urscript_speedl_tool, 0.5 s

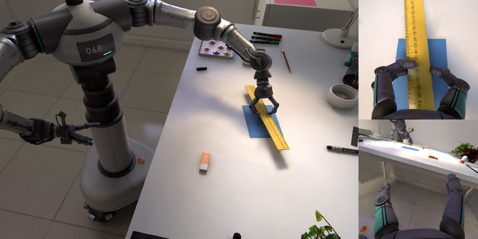R -260 638 581, 100 7 1, 3 -28 -96, 83, tips 0 -50 96, 8 49 97, -8 49 97. L 275 632 649, 9 73 -67, -99 12 0, 23, tips 0 21 84, 8 -8 83, -8 -19 86. Camera 664, 0 71 71, 100 0 0

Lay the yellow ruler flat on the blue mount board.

speedl(in_tool([0.000, 0.000, 0.000, 0.00, 0.00, 0.00]), a=5) # right
rq_move(0) # right
set_thumb([0.000, 0.000, 0.000]) # right
set_index([0.000, 0.000, 0.000]) # right
set_middle([0.000, 0.000, 0.000]) # right
speedl(in_tool([-0.008, 0.000, 0.009, 0.00, 0.00, 0.00]), a=5) # left
rq_move(228) # left
set_thumb([0.000, 0.000, 0.000]) # left
set_index([0.000, 0.000, 0.000]) # left
set_middle([0.000, 0.000, 0.000]) # left
